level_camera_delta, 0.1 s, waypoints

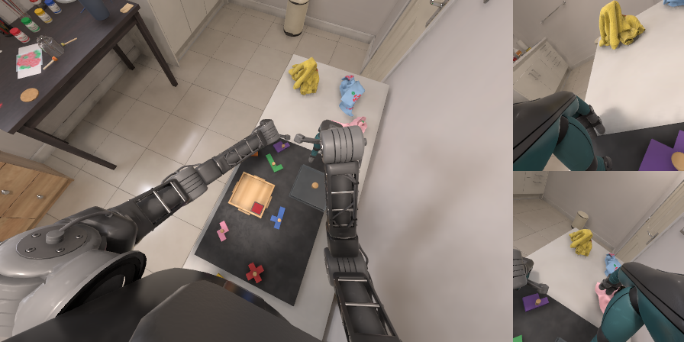R 201 513 260, 0 100 0, 41 0 91, 96, tips 15 -12 123, 21 106 124, 4 106 125, -13 107 122. L 61 784 450, 0 100 0, 1 0 -100, 34, tips 15 -23 124, 23 -71 126, 6 -72 125, -10 -40 66. Camera 824, 0 95 31, 100 0 0

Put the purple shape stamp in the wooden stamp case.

R500500500 L502488498500501500501t500501501i500500500m500500501r500500500
